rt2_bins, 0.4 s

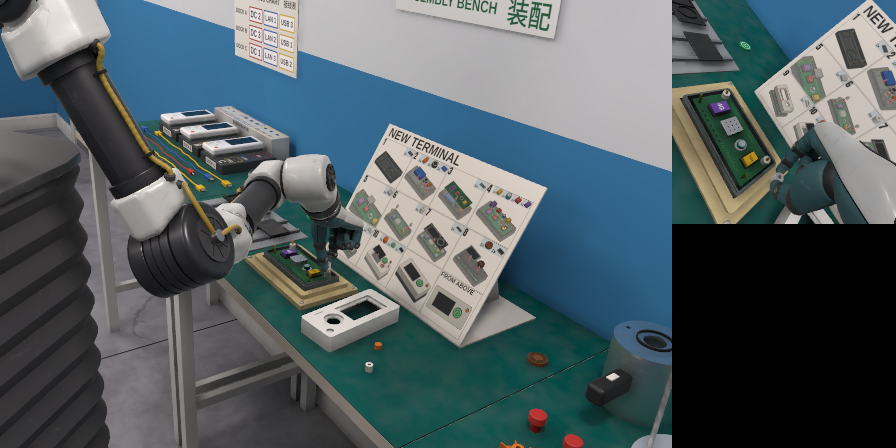R 429 -414 73, -1 0 -100, 98 -22 -1, 1, tips 16 35 124, 16 57 125, 6 44 68, -10 41 61, -21 40 55. Base. Camera -598 -696 625, 88 23 -41, 28 -96 5

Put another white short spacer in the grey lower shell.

0 175 204 134 128 127 158 255 128 128 128 128 128 128 128 128 128 128 128 128 128 128 128 128 128 128
